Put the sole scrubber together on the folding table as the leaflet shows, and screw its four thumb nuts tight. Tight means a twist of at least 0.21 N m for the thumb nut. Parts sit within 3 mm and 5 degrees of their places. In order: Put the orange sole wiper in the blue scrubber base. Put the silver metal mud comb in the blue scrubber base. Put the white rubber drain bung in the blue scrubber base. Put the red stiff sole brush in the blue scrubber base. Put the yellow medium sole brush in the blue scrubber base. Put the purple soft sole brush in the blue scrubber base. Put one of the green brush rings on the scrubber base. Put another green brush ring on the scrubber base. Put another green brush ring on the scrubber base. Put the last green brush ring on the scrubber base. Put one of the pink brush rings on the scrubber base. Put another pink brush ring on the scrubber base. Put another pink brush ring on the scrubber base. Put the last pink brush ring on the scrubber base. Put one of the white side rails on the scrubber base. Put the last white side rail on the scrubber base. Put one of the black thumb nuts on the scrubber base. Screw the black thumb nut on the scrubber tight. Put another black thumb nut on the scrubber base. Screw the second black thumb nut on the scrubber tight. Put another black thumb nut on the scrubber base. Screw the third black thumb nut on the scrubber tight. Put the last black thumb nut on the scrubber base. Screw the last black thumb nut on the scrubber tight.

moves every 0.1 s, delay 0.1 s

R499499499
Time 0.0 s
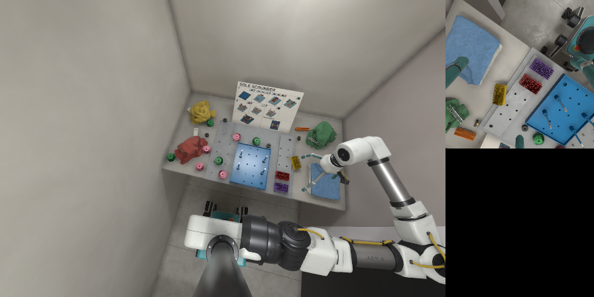C566 R610712308499600500401499516175t500404700i583548700m417548700e644649228

R498499499 B505500500
B518500500
B534500500
R499500504 B546500499
B551500499
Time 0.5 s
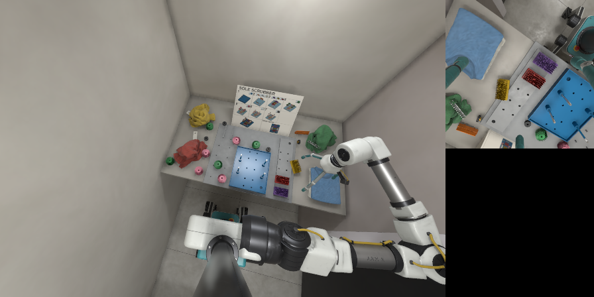C566 R610712308499600500401499516175t500404700i583548700m417548700e644649228

B548500499
B537500500
B520500500
hold
hold
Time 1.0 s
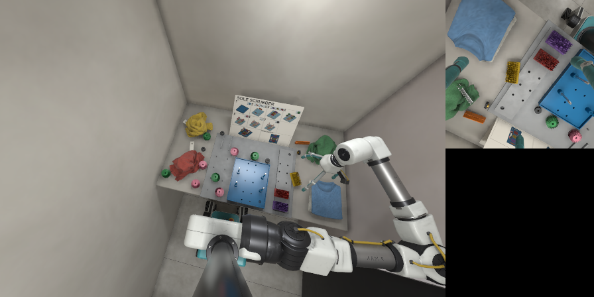C566 R610712307499600499401499516175t500404700i583548700m417548700e644648226

hold
hold
hold
hold
R500501503500497500500t500501500i499500500m501500500
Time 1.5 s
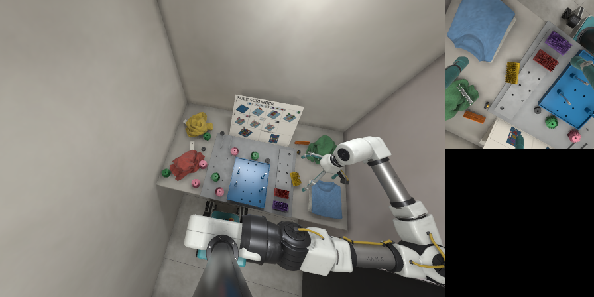C566 R610712308499600500401499516175t500404700i583548700m417548700e644649228

R502505509500494500500t500507500i494497500m506497500
R504510517500489500500t500512500i490494500m510494500
R506513523500486500500t500511500i490494500m510494500
R507516528500482500500t500511500i491494500m509494500
R508518531500480500500t500511500i490494500m509494500
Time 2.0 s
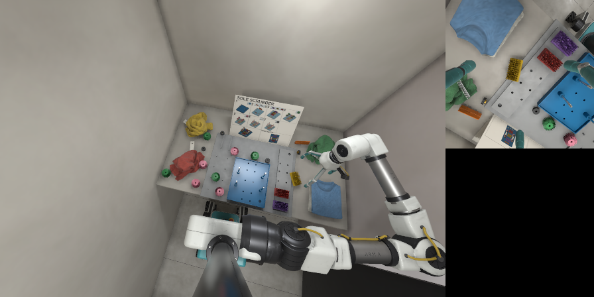C566 R613716314499600499400499502151t500418700i571541700m429541700e644654234

R509520533501479499500t500511500i491495500m509495500
R509521533501478499500t500511500i490495500m510495500
R510520532501478499500t500511500i490495500m510495500
R510520532501478499500t500511500i490494500m510495500
R510519533501479499500t500511500i491494500m510494500
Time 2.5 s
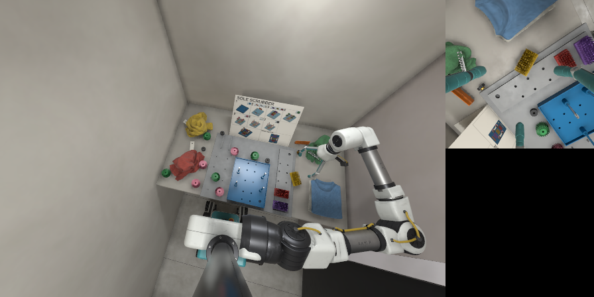C566 R617724326499600499403499474118t500435700i557533700m443533700e644663243

R510519533500479499500t500511500i490494500m510494500
R510519533500479500500t500511500i490494500m510494500
R510518532501478500500t500511500i490494500m510494500
R510518532501478500500t500512500i490494500m510494500
R510518533501478499500t500512500i490494500m510494500
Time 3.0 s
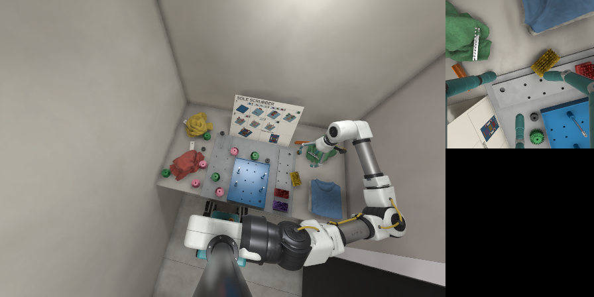C566 R622732340499600499415498447083t500453700i542524700m458524700e641670254

R509518533501478499500t500512500i489494500m510494500
R510518533501478499500t500512500i489494500m511494500
R510518533501479499500t500505499i494497499m506497499
R511519533501479499500t500518496i478488494m522487494
R510519533501479499500t500502500i497499500m503498500
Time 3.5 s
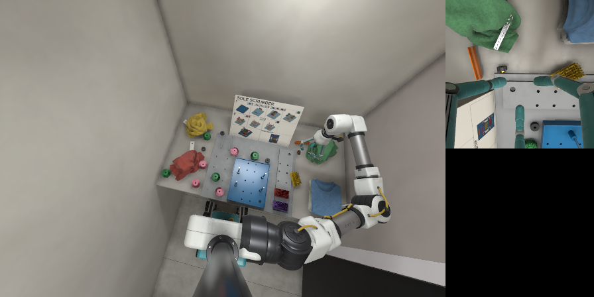C566 R627741355499600499438499422043t500472699i524514698m476514698e636676268

R510519533501478500500t500510498i488493497m512493497
R509519532501478499500t500493502i509505503m491505503
R509519532501478499500
R509519532501478499500
R510519531500479499500
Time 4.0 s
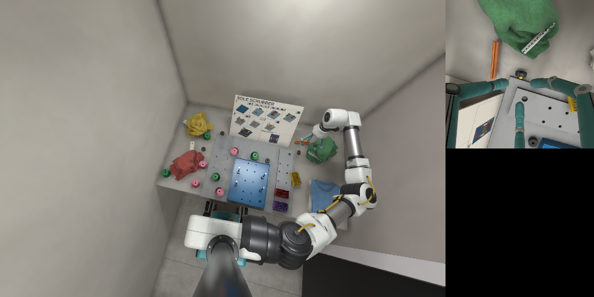C566 R632749368500600499461499408042t500472699i524514699m476514699e631679277

R509517529501480499500
R508515525501482499500
R506512521501485500500
R506510518501487499500
R504507514500490499500
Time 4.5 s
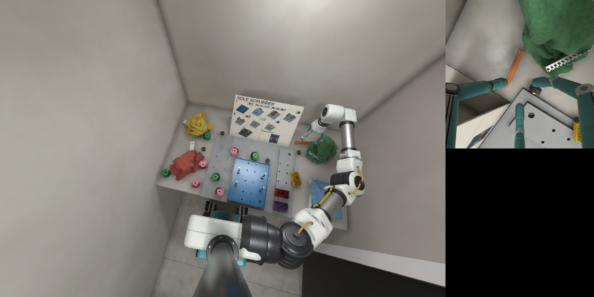C566 R636756379500600499486499401045t500472699i525515699m475514700e624679289

R503505511500492499500
R501502506
hold
hold
R499499499501500500500
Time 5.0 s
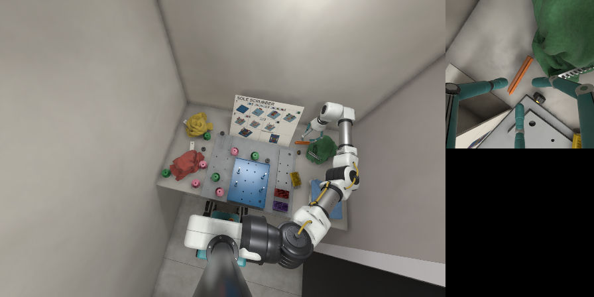C566 R637758383500600499495499400045t500472699i525515699m475514700e621679294

hold
R499498499
R499500498
R500505498
R500511498
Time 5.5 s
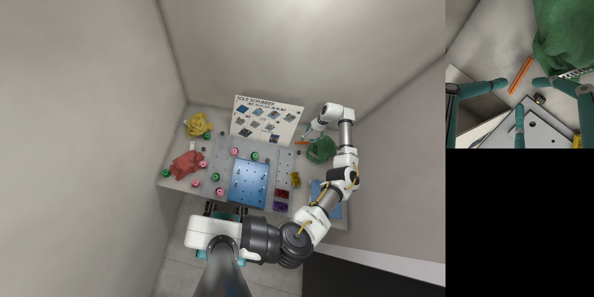C566 R637759383500600499495499400045t500472699i525515699m475514700e621679294

R501517497
R501522497
R501526497
R501527498
R500526498
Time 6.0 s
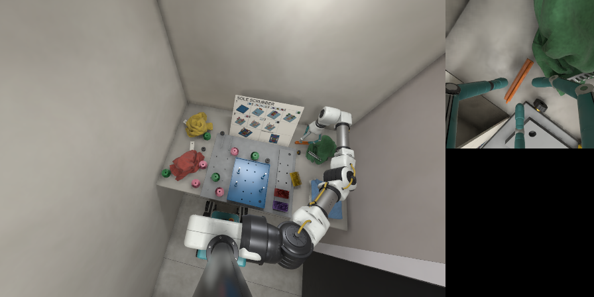C566 R638768382500600499495499400045t500472699i525515700m475514700e619683294

R500522499
R500518499
R499515499
R499511498
R499507498
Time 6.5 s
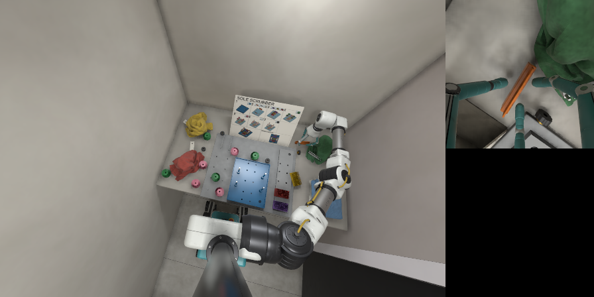C566 R639776382500600499495499400045t500472699i525515700m475514700e617685296

hold
hold
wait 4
R498496498
hold
hold
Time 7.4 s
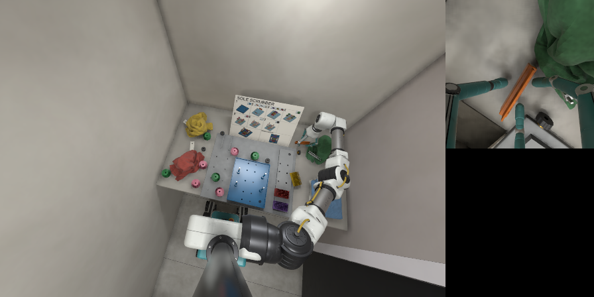C566 R639777382500600499495499400045t500472699i525515700m475514700e617686296

R498497498
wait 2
Rm501500500
R499498500t500505500i496497500m504498500
hold
R498498501t500505500i496497500m504497500
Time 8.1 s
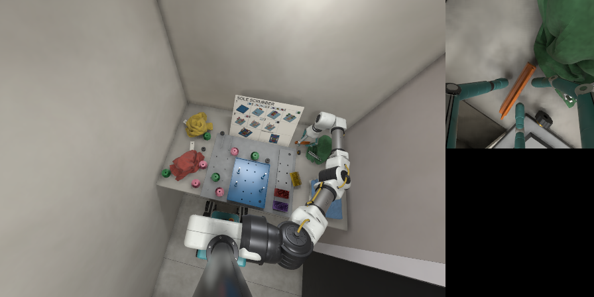C566 R639777382500600499495499400040t500474699i523513700m477514699e617686295

Rt500503499i496498499m504498499
Rt500512496i485492495m515491495
Rt500502499i497499499m503498499
Rt500508498i490494497m510494497
Rt500495503i507503503m493504503
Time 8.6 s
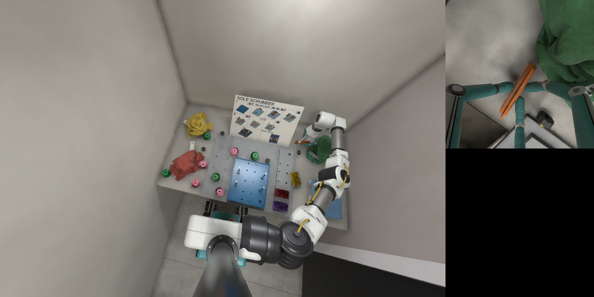C566 R638777382500600499495499400020t500482697i513508697m487508697e616685296

hold
Ri501500502m495502502
Rt500498500
Rm500499500
Ri496498500
